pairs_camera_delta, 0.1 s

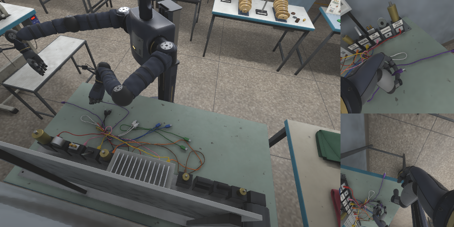R -776 -246 984, 71 70 -2, -32 35 88, 10, tips 18 29 107, 18 65 108, 6 43 74, -10 41 66, -22 40 59. L -466 -76 1004, -31 50 81, 19 -80 57, 0, tips 18 -36 106, 18 -57 108, 6 -45 62, -10 -42 56, -22 -41 51. Base. Camera 862, 5 -57 -82

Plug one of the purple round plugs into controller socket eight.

R: position x=+0 y=+0 z=-1 grip=+1 thumb thumb_x=+0 thumb_y=+0 thumb_z=-1 index index_x=+0 index_y=+1 index_z=+0 middle middle_x=+0 middle_y=+0 middle_z=+0 ring ring_x=+0 ring_y=+0 ring_z=+0 little little_x=+0 little_y=+0 little_z=+0 | L: position x=+11 y=-6 z=-17 rotation rx=+0.4 ry=-0.5 rz=-1.4 grip=-1 thumb thumb_x=+2 thumb_y=-18 thumb_z=-11 index index_x=+4 index_y=+18 index_z=-12 middle middle_x=+0 middle_y=+1 middle_z=+1 ring ring_x=+0 ring_y=+0 ring_z=+1 little little_x=+1 little_y=+0 little_z=+0
